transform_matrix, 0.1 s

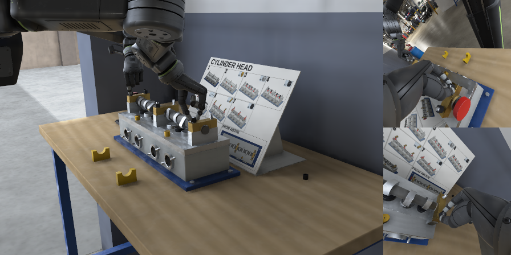R 493 -197 175, 1 0 -100, 95 -30 1, 2, tips 12 29 104, 14 49 105, 5 38 53, -8 35 47, -18 35 43. L 493 204 174, 0 0 -100, 46 89 0, 2, tips 13 -29 104, 14 -50 106, 6 -38 52, -8 -35 47, -18 -35 43. Base. Camera 2 -1007 442, 49 82 -30, 85 -52 -3
right matrix: 0.297 0.955 0.006 0.493 0.955 -0.297 -0.005 -0.197 -0.003 0.007 -1.000 0.175; gripper: 0.002; thumb: 0.012 0.029 0.104; index: 0.014 0.049 0.105; middle: 0.005 0.038 0.053; ring: -0.008 0.035 0.047; little: -0.018 0.035 0.043
left matrix: -0.887 0.461 0.000 0.493 0.461 0.887 -0.001 0.204 -0.001 -0.001 -1.000 0.174; gripper: 0.002; thumb: 0.013 -0.029 0.104; index: 0.014 -0.050 0.106; middle: 0.006 -0.038 0.052; ring: -0.008 -0.035 0.047; little: -0.018 -0.035 0.043
base: 0.000 0.000 0.000

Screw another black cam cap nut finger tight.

right matrix: 0.247 0.969 0.005 0.493 0.969 -0.247 -0.004 -0.197 -0.003 0.006 -1.000 0.175; gripper: 0.001; thumb: 0.013 0.033 0.103; index: 0.014 0.046 0.105; ring: -0.008 0.035 0.048; little: -0.018 0.034 0.044
left matrix: -0.908 0.418 -0.001 0.493 0.418 0.908 -0.001 0.205 0.000 -0.001 -1.000 0.175; gripper: 0.000; thumb: 0.014 -0.032 0.103; index: 0.014 -0.045 0.104; ring: -0.008 -0.035 0.048; little: -0.018 -0.034 0.043
base: 0.000 0.000 0.001
